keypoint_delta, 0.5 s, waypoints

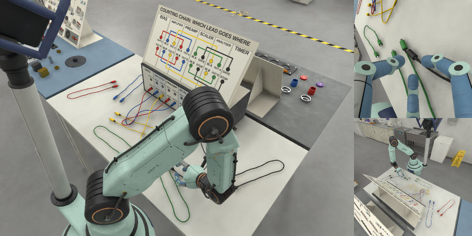R 17 877 542, -51 57 64, 36 82 -44, 29, tips 0 -22 147, 19 12 146, -20 12 147. Base. Camera 925, 0 72 69, 100 0 0

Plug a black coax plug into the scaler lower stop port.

R483503528498529474490496491t500504499i496497499m505497498 B500500500
